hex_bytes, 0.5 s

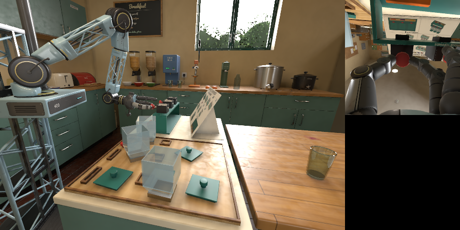R -144 235 998, 98 17 -14, 14 0 99, 28, tips 0 -26 175, 30 95 176, 0 25 177, -30 95 176. Base. Camera 394, 0 28 96, 100 -1 0

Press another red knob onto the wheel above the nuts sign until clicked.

7F0802891800800800E9D800800800800800800800800800800800800800800800
